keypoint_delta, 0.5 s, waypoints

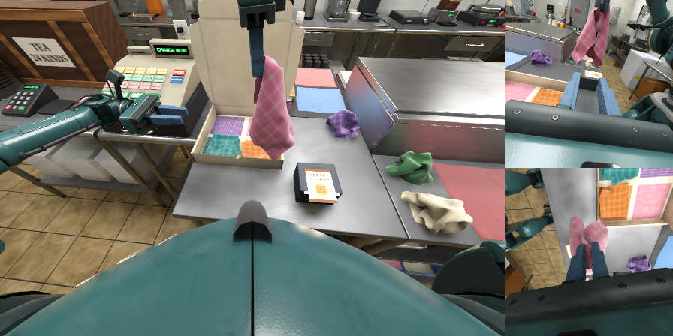R 9 133 346, 8 100 1, -7 0 100, 10. L -185 257 370, 100 0 -10, -10 0 -100, 28. Base. Head 0 52. Camera 496, 0 79 62, 100 0 0

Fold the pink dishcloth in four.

R499500500502500511503500490 L500500500 B500500500 E499500
